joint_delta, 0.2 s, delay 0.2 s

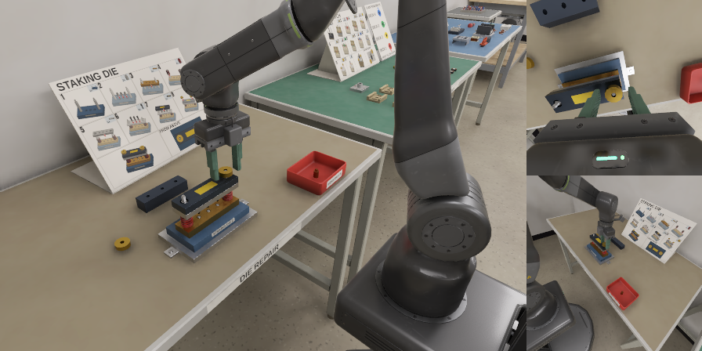R joints -23 27 94 0 60 29, 483 113 126, -1 0 -100, -9 -100 0, 50. Torso joints 439. Base. Camera -36 546 544, 57 -61 -54, -73 -68 0

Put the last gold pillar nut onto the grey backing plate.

R469496442499563434500 B500500500
